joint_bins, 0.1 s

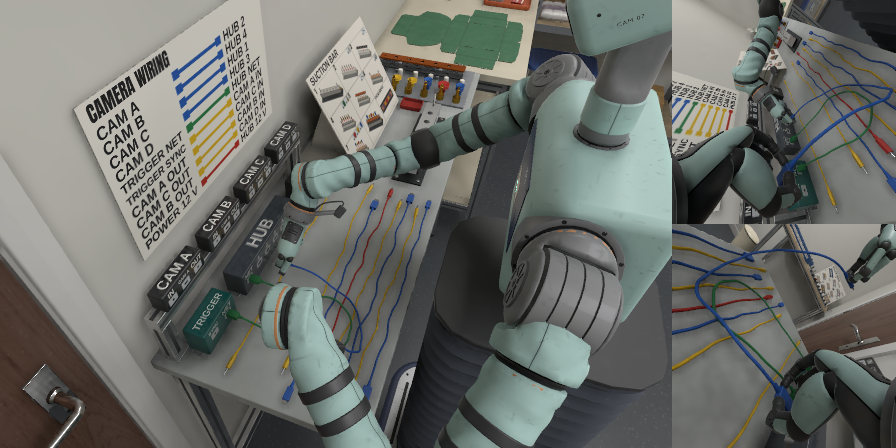R joints 48 14 -44 79 75 -73 -26, 485 59 53, 27 0 -96, -4 100 -1, 5, tips 14 26 91, 16 51 92, 5 38 52. L joints 12 48 1 128 96 -97 -10, 403 263 177, 34 12 -93, -35 94 0, 3, tips 15 -28 91, 16 -49 92, 6 -38 53. Torso joints 329. Base. Camera 166 607 829, 24 -65 -72, -94 -35 0

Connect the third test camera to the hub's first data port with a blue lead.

130 125 129 117 130 133 119 0 128 128 128 128 128 128 128 128 128 128 128 128 128 128 128 128 0 128 128 128 128 128 128 128 128 128 128 128 128 128
